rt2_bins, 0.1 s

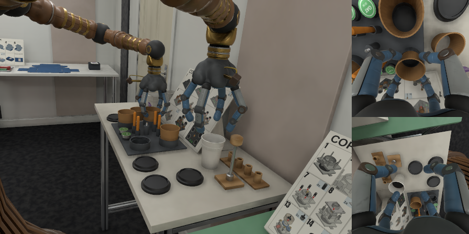R 617 -383 208, 1 0 -100, -60 80 -1, 101, tips 0 -60 179, 60 0 178, 0 60 179, -60 0 178. L 618 106 75, 0 0 -100, -60 80 0, 71, tips 0 45 178, 44 0 178, 0 -46 178, -46 0 178. Base. Camera 222 -972 453, 41 85 -33, 91 -41 9

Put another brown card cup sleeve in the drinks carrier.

0 128 128 128 128 128 128 123 128 128 128 128 128 128 128 128 128 128 128 128 128 128 128 127 127 128 165 128 129 128 129 128 128 128 127 128 127 128 128 128 128 128
